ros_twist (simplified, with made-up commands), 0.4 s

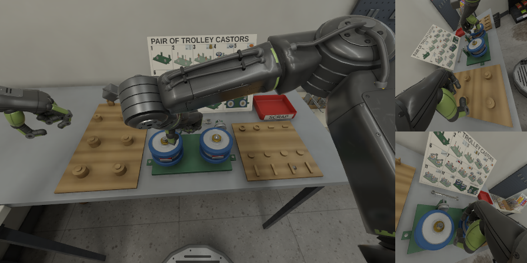R 404 50 135, 2 0 -100, 89 -46 1, 11, tips 17 29 107, 18 65 108, 7 44 74, -10 40 66, -21 39 59. L 388 369 167, 1 -1 -100, -56 83 -1, 13, tips 18 -27 106, 17 -67 107, 6 -44 75, -10 -40 66, -22 -39 59. Base. Head 0 48. Camera 101 4 488, 67 0 -75, 0 -100 0

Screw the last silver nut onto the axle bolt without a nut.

right_twist: {linear: {x: -0.011, y: -0.136, z: -0.006}, angular: {x: -0.02, y: 0.01, z: 1.40}}
right_gripper: {position: 0.011}
right_thumb: {thumb_x: 0.000, thumb_y: 0.000, thumb_z: 0.000}
right_index: {index_x: 0.000, index_y: 0.000, index_z: 0.000}
right_middle: {middle_x: 0.000, middle_y: 0.000, middle_z: 0.000}
right_ring: {ring_x: 0.000, ring_y: 0.000, ring_z: 0.000}
right_little: {little_x: 0.000, little_y: 0.000, little_z: 0.000}
left_twist: {linear: {x: 0.000, y: 0.000, z: 0.000}, angular: {x: 0.00, y: 0.00, z: 0.00}}
left_gripper: {position: 0.013}
left_thumb: {thumb_x: 0.000, thumb_y: 0.000, thumb_z: 0.000}
left_index: {index_x: 0.000, index_y: 0.000, index_z: 0.000}
left_middle: {middle_x: 0.000, middle_y: 0.000, middle_z: 0.000}
left_ring: {ring_x: 0.000, ring_y: 0.000, ring_z: 0.000}
left_little: {little_x: 0.000, little_y: 0.000, little_z: 0.000}
cmd_vel: {linear: {x: 0.000, y: 0.000}, angular: {z: 0.000}}
head: {pan: 0.00, tilt: 0.00}
